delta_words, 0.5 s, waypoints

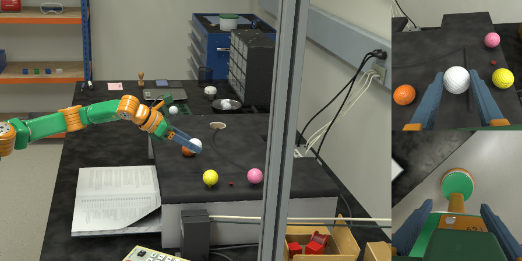R -463 523 1043, 0 100 0, -60 0 -80, 80. L 20 615 1377, 81 55 18, 22 0 -97, 41. Camera 702, 1 38 92, 100 -3 0

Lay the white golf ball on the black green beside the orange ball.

R right 0 tipaway 0 L left 43 down 27 away 31 tipnear 1 ccw 2 tipleft 4 close 3
